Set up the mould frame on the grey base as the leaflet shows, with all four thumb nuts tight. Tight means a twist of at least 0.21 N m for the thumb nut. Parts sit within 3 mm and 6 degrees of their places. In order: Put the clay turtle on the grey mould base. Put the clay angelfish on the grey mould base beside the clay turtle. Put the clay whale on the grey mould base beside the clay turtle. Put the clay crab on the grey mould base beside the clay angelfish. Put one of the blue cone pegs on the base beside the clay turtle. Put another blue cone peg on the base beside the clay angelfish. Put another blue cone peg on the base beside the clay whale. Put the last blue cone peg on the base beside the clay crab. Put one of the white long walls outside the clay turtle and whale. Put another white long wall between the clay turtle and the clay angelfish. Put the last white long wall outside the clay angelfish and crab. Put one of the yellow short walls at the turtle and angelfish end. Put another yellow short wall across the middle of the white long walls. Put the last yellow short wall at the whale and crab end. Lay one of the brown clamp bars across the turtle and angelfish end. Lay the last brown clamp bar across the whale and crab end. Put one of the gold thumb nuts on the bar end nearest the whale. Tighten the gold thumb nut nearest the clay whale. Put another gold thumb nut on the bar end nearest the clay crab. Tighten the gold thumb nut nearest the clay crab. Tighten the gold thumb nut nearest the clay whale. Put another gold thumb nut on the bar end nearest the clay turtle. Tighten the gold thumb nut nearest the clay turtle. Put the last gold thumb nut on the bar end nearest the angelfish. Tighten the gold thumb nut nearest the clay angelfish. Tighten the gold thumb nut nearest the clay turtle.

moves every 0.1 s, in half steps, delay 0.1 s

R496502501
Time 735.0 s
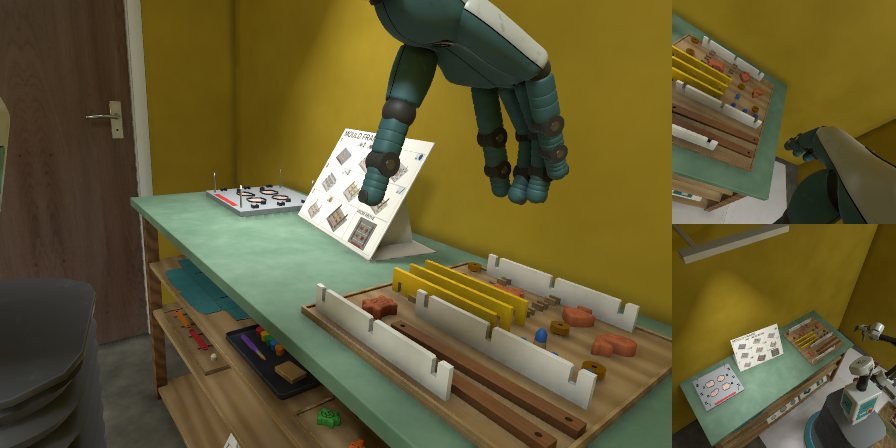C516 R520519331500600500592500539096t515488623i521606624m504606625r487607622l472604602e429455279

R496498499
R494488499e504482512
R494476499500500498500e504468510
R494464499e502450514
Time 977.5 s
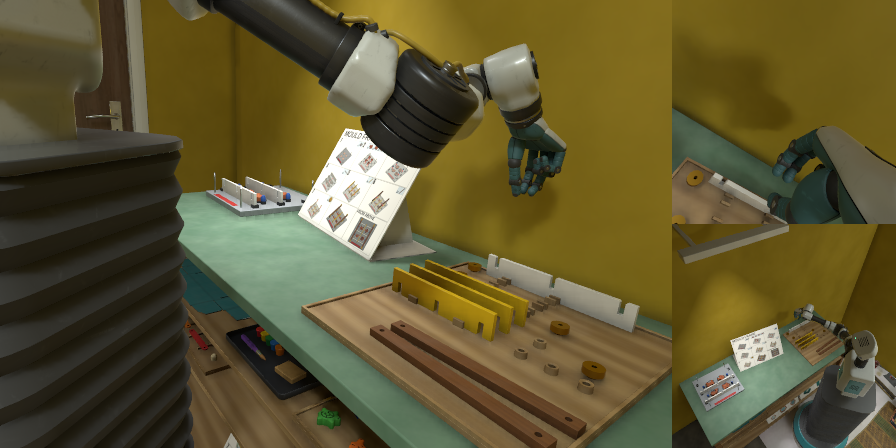C516 R595543450499600500583500556017t515531624i524563625m507564625r490540566l479539559e522505375

R548594472500496498500
R524610486
R507612495500498498500
R498596500
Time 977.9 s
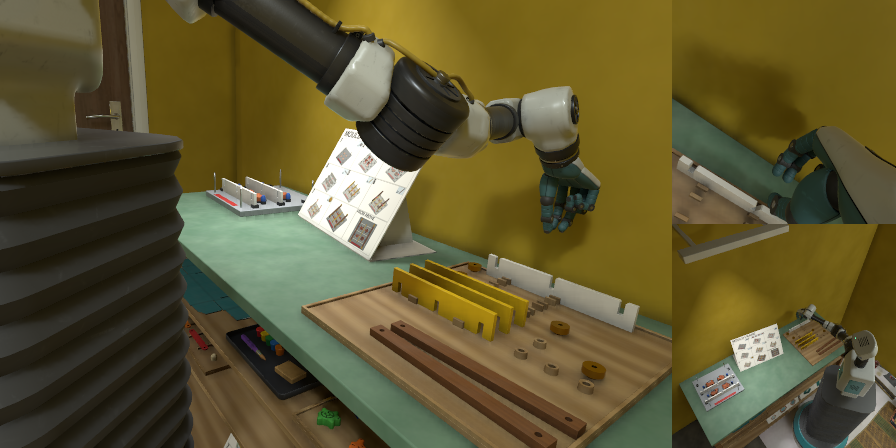C516 R602560446499600501582500558017t515531624i524563625m507564625r490540566l479539559e518511383

R496574503
R496540503
hold
hold
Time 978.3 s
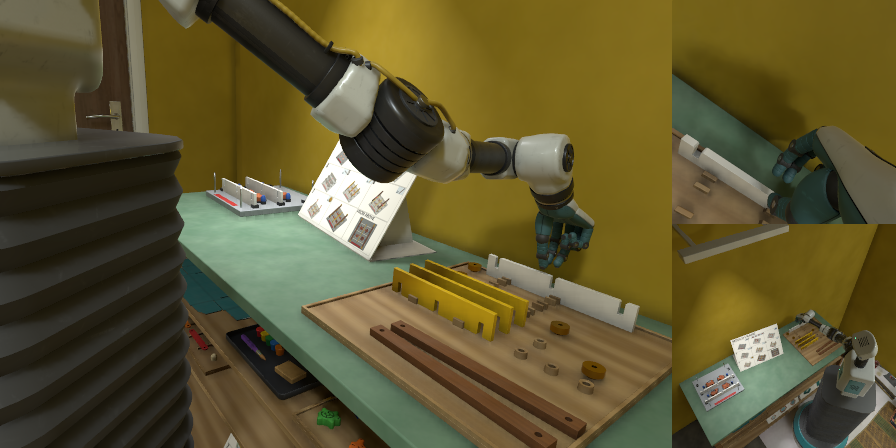C516 R602573446500600500581500558017t515531624i524563625m507564625r490540566l479539559e516514387

hold
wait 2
R496502503
R494502503
R494500503
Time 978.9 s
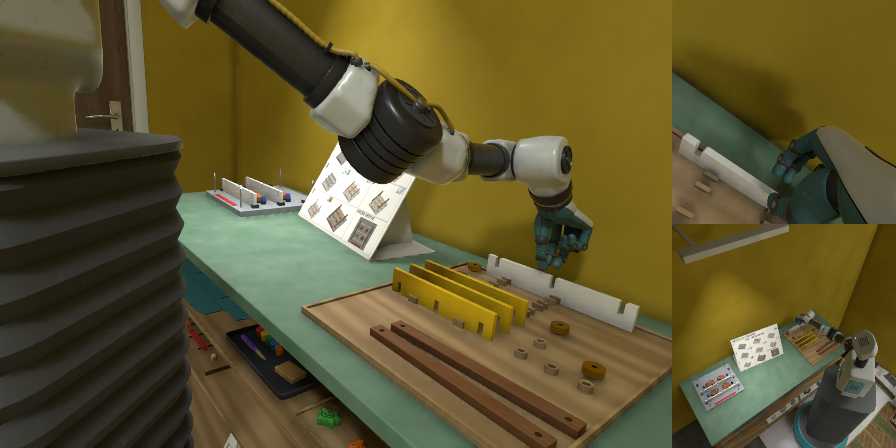C516 R602573447500600500581500558017t515531624i524563625m507564625r490540566l479539559e516514388

hold
hold
R498502498
R495514497
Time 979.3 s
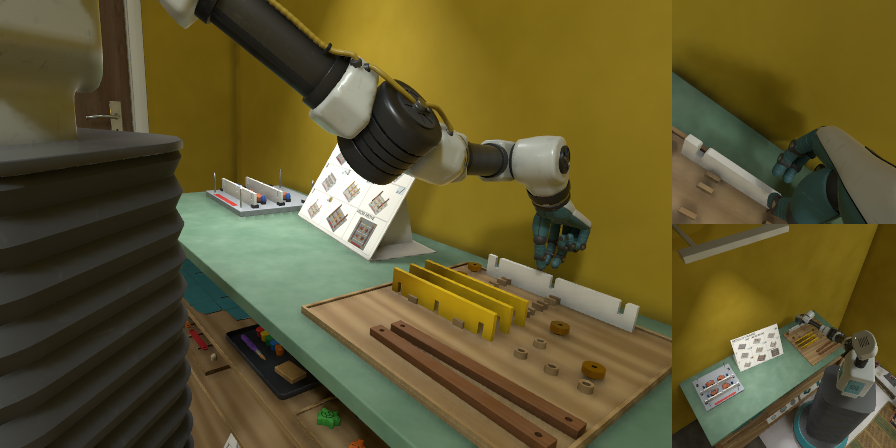C516 R601573447500600500581500558017t515531624i524563625m507564625r490540566l479539559e516514387

R495528493
R495532495498500500500
R498524498
R498514500
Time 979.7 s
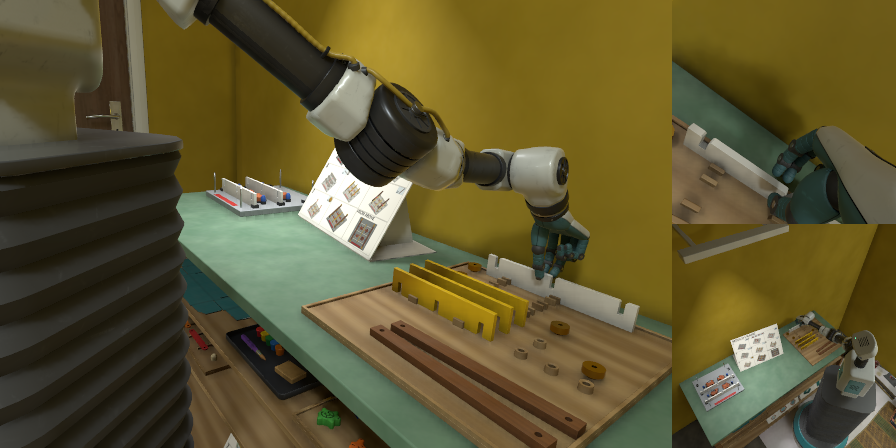C516 R601578446500600499581500558017t515531624i524563625m507564625r490540566l479539559e514515390

hold
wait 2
Rt500505500i500496500m500495500
hold
Ri500496500m500495500
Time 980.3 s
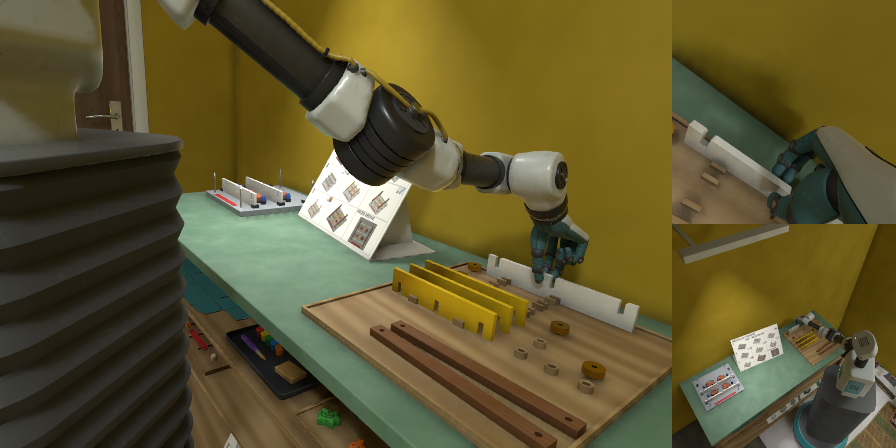C516 R601579446500600499581500558010t515534624i524560625m507560625r490540566l479539559e514515390

Rt500504500i500495500m500495500
Rt500504500m500495500
Rt500502500i500495500m500495500
Rt500506498i499498499m499498499
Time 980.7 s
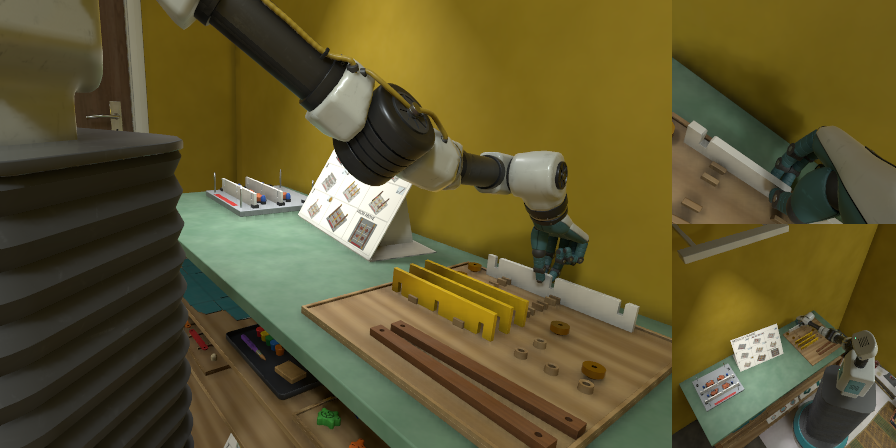C516 R601579446500600499581500558005t515536625i524556626m507556626r490540566l479539559e514515390

Rt501516494i498494497m499494496r500500498l500500498
Rt503525489i497491495m499490494r500500497
Rt503524489i498489495m499489494l501500497
Rt503524490i498488496m499488494r500500497
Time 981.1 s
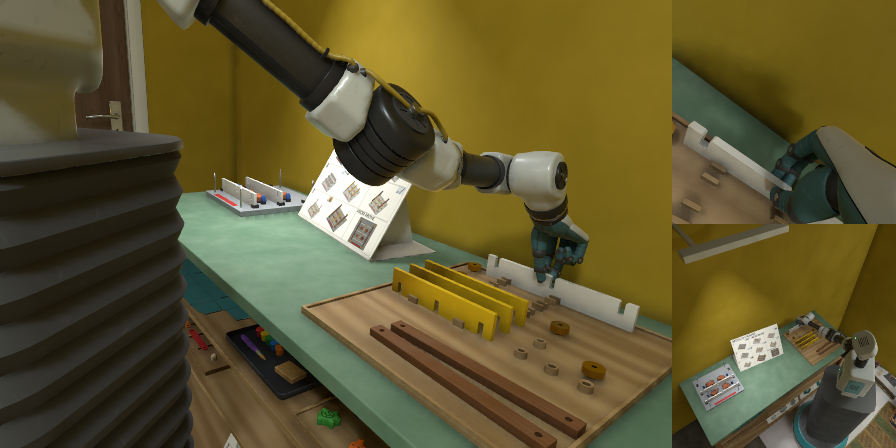C516 R601579446500600499581500558002t515539624i523556625m506556625r490540563l478539558e514515390

Rt503523490i498487495r500500497l501501498
Rl500500498
R498498498i498488495r500500497l500500498
hold
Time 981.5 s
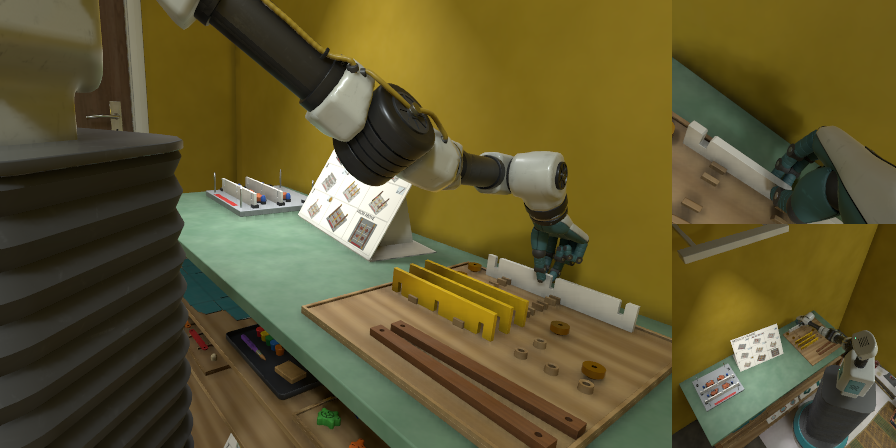C516 R601579446500600499581500558002t515538624i524556625m506556625r491540560l479540555e514515390

R500498498r500501497l500501498
hold
hold
Rr499501499l500501498
